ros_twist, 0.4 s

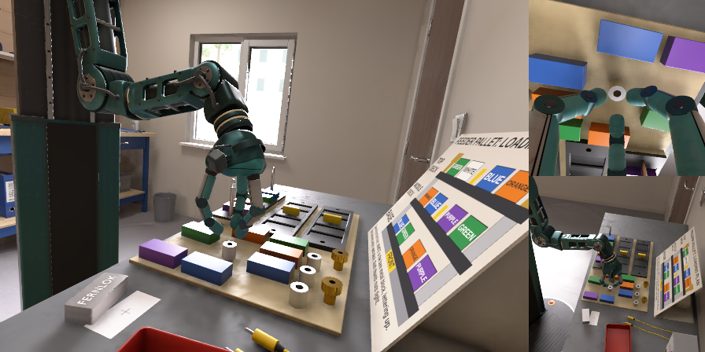R 459 126 66, 0 0 -100, -100 -7 0, 27, tips 0 -22 152, 18 10 152, -20 11 152. Base. Camera 799 -158 235, -69 71 -17, 70 71 10

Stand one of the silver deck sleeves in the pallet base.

twist: {linear: {x: 0.000, y: 0.001, z: -0.048}, angular: {x: 0.00, y: 0.00, z: 0.00}}
gripper: {position: 0.027}
thumb: {thumb_x: 0.000, thumb_y: -0.009, thumb_z: 0.004}
index: {index_x: 0.015, index_y: 0.009, index_z: 0.008}
middle: {middle_x: -0.009, middle_y: 0.007, middle_z: 0.005}
cmd_vel: {linear: {x: 0.000, y: 0.000}, angular: {z: 0.000}}
